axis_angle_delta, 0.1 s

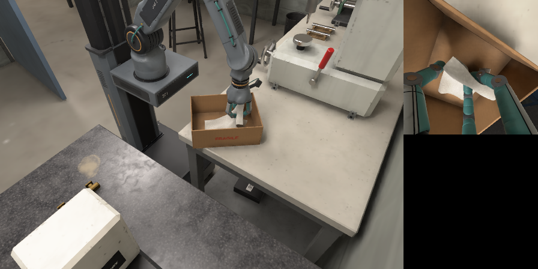R 514 4 78, 0 0 -100, 64 -77 0, 35, tips 0 -60 146, 9 -2 142, -7 -2 142. Camera 866 -655 771, -43 53 -73, 80 60 -3

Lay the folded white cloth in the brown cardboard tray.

position: -0.2 -0.1 1.6; rotation: 0.01 0.93 -0.36 0.2; gripper: 3.6; thumb: 0.0 0.1 0.0; index: -1.6 -0.1 -0.9; middle: 1.6 -0.3 -1.0
